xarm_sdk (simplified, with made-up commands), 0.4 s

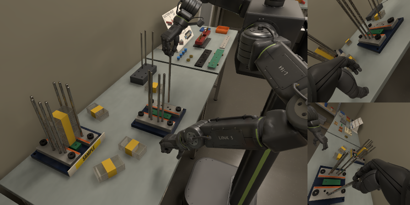R 383 106 319, -1 0 -100, 55 83 -1, 1, tips 13 30 105, 20 45 106, 6 43 105, -8 36 48, -18 35 44. L 248 400 73, 0 0 -100, -96 27 0, 43, tips 13 -11 104, 20 -67 105, 5 -67 105, -8 -34 55, -18 -33 50. Base. Camera 103 882 691, 33 -72 -61, -91 -42 1
right.set_servo_cartesian([383.3, 105.7, 318.9, -179.6, -0.2, 146.3])
right.set_gripper_position(8)
right.move_thumb(13.0, 30.3, 104.6)
right.move_index(20.3, 44.5, 105.9)
right.move_middle(5.7, 42.9, 105.1)
right.move_ring(-8.0, 35.6, 48.3)
right.move_little(-17.5, 34.6, 43.5)
left.set_servo_cartesian([247.7, 399.9, 73.1, -179.8, 0.0, -105.8])
left.set_gripper_position(449)
left.move_thumb(12.9, -11.5, 104.0)
left.move_index(20.3, -66.7, 105.4)
left.move_middle(5.4, -66.6, 105.5)
left.move_ring(-8.2, -33.9, 55.3)
left.move_little(-18.2, -33.1, 49.7)
base.move(0.0, 0.0, 0.0)

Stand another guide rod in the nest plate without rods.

right.set_servo_cartesian([364.8, 130.6, 305.6, -180.0, -0.4, 148.4])
right.set_gripper_position(2)
right.move_thumb(13.7, 37.7, 102.4)
right.move_index(19.1, 39.1, 104.5)
right.move_middle(5.5, 40.4, 103.7)
right.move_ring(-8.1, 34.8, 49.0)
right.move_little(-17.4, 34.7, 43.4)
left.set_servo_cartesian([247.6, 399.5, 73.1, -179.7, 0.0, -105.8])
left.set_gripper_position(447)
left.move_thumb(12.8, -11.5, 104.0)
left.move_little(-18.1, -33.0, 49.5)
base.move(0.1, 0.1, 0.0)
